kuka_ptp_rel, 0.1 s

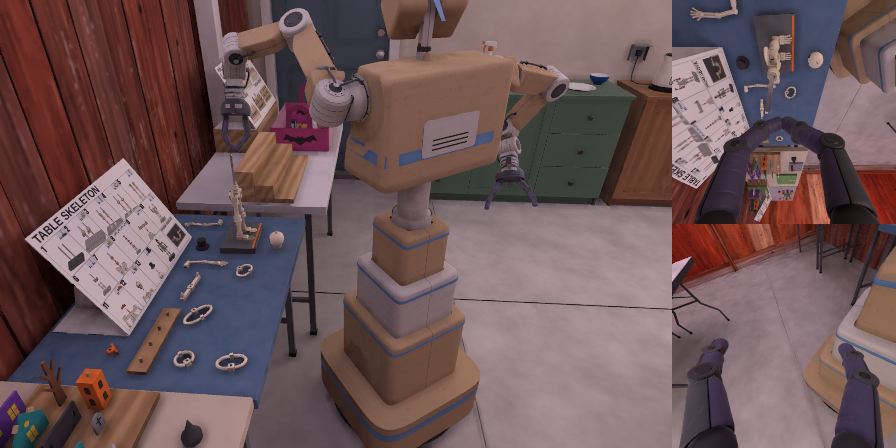R joints -29 82 -40 118 -60 15 72, -112 -325 163, -65 56 -51, 74 62 -26, 126, tips 0 -74 146, 0 74 147. L joints 121 -14 122 87 59 49 -109, 371 427 356, -28 19 -94, -54 -84 -1, 0, tips 0 4 145, 0 -7 146. Torso joints 545. Base. Camera -928 819 881, 74 -43 -53, -51 -86 -1

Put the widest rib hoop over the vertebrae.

L: GRIP(44.2)
L: SET_thumb({thumb_x 0.0, thumb_y 12.5, thumb_z 1.0})
L: SET_index({index_x 0.0, index_y -16.3, index_z 1.7})
